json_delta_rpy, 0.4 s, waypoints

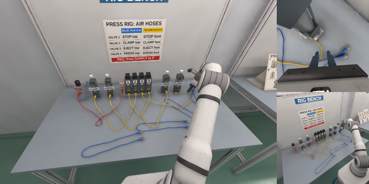R 690 -347 843, 18 18 -97, 71 -71 0, 26. Base. Head -6 40. Camera 9 141 1431, 76 -8 -64, -10 -99 0

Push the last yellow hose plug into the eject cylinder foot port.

{"arm": {"position": {"x": 1.4, "y": 0.9, "z": -6.8}, "rotation": {"roll": -0.1, "pitch": -0.2, "yaw": -0.1}}, "base": {"forward": 0.3, "left": 0.0, "turn_left": 0.0}, "head": {"pan": 0.1, "tilt": 0.0}}
